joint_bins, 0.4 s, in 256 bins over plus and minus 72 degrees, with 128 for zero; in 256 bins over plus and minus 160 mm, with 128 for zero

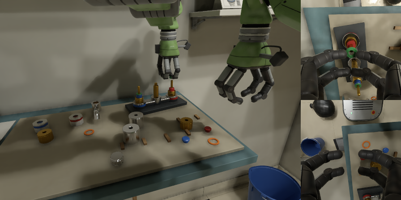R joints -14 -59 82 90 118 150 42, 324 -140 137, 0 0 -100, 0 100 0, 26, tips 19 -21 131, 18 21 131, -18 21 130, -18 -21 130. L joints -24 41 32 20 38 -115 62, 620 -42 120, 0 0 -100, -100 0 0, 14, tips 18 16 131, 18 -15 130, -18 -8 127, -18 8 127. Torso joints 802. Base. Camera -35 187 336, 89 -21 -41, -24 -97 -3

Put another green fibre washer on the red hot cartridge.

128 128 128 128 128 128 128 53 128 128 128 128 128 128 128 128 128 128 128 128 128 131 119 128 124 137 124 1 128 128 128 128 128 128 128 128 128 128 128 128 128 128 128 128
